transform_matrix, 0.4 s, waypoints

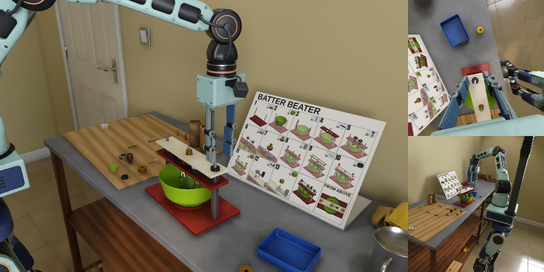R 442 -425 229, 0 0 -100, -100 4 0, 42. Base. Camera -59 -905 559, 63 67 -39, 73 -68 0
matrix: -0.044 -0.999 0.000 0.442 -0.999 0.044 -0.002 -0.425 0.002 -0.001 -1.000 0.229; gripper: 0.042
base: 0.000 0.000 0.000

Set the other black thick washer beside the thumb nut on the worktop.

matrix: -0.099 -0.995 -0.001 0.454 -0.995 0.099 0.010 -0.399 -0.010 0.002 -1.000 0.221
